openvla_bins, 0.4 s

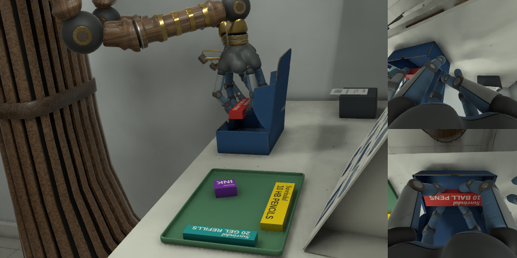R 140 -66 1304, 9 95 30, 91 -20 36, 56, tips 0 -38 178, 37 -1 177, -1 37 177, -38 0 177. L 190 -121 1480, 34 93 -12, 0 12 99, 0, tips 0 -27 161, 32 -5 189, -1 -35 190, -24 -3 188. Base. Camera 1254, -9 -95 -30

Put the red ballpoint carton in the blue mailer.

148 148 128 128 128 128 54 128 128 128 128 129 128 129 129 129 128 128 128 128 128 128 128 128 128 0 128 128 128 128 128 128 128 128 128 128 128 128 128 128 128
